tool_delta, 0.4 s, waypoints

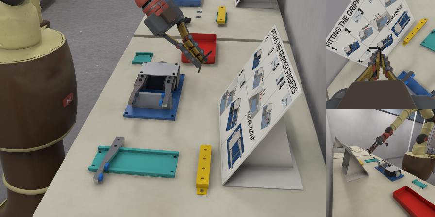R 92 494 1118, 63 73 -27, -71 40 -58, 4. Base. Camera 691, -1 50 86, 100 1 0

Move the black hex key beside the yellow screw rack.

R582564530508532462496 B500500500
